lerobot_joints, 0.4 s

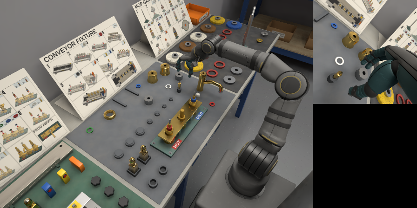R joints -81 -35 -90 94 -39 50 8, 483 -220 106, 1 2 -100, 97 -23 0, 51, tips 12 8 105, 20 71 106, 5 71 105. Torso joints 353. Base. Camera 85 541 779, 41 -56 -72, -81 -59 -1
{"j1.pos": -80.7, "j2.pos": -35.4, "j3.pos": -90.1, "j4.pos": 94.1, "j5.pos": -39.2, "j6.pos": 49.6, "j7.pos": 8.0, "grip.pos": 63, "thumb_x.pos": 12.4, "thumb_y.pos": 7.5, "thumb_z.pos": 104.7, "index_x.pos": 20.4, "index_y.pos": 70.5, "index_z.pos": 105.7, "middle_x.pos": 5.4, "middle_y.pos": 71.3, "middle_z.pos": 105.4, "t1.pos": 352.7, "forward.pos": 0.0, "left.pos": 0.0, "turn_left.pos": 0.0}

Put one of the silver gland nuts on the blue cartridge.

{"j1.pos": -104.2, "j2.pos": -42.7, "j3.pos": -113.0, "j4.pos": 79.1, "j5.pos": -49.1, "j6.pos": 47.2, "j7.pos": 16.8, "grip.pos": 63, "thumb_x.pos": 12.5, "thumb_y.pos": 8.1, "thumb_z.pos": 104.7, "index_x.pos": 20.4, "index_y.pos": 70.3, "index_z.pos": 105.7, "middle_x.pos": 5.4, "middle_y.pos": 70.6, "middle_z.pos": 105.4, "t1.pos": 352.7, "forward.pos": 0.0, "left.pos": 0.0, "turn_left.pos": 0.0}
